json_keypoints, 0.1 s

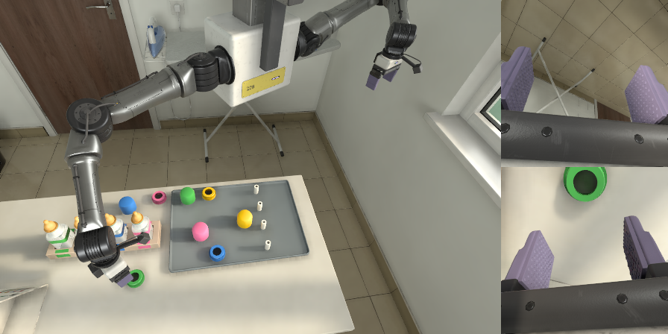R 357 -724 109, 0 1 -100, 99 15 0, 72. L 355 346 370, 0 0 -100, 0 -100 0, 94. Base. Camera 806 -635 940, -50 42 -76, 59 80 5
{"right": {"points": [357.4, -724.9, 229.1, 311.8, -730.7, 109.2, 402.3, -717.1, 109.0]}, "left": {"points": [355.3, 346.1, 489.6, 355.4, 289.3, 369.5, 355.3, 403.3, 369.7]}, "base": [0.0, 0.0, 0.000]}

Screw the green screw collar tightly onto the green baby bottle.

{"right": {"points": [364.2, -722.0, 188.1, 319.2, -731.1, 68.2, 409.0, -713.0, 68.1]}, "left": {"points": [355.2, 346.4, 489.7, 355.4, 289.4, 369.7, 355.2, 403.4, 369.7]}}
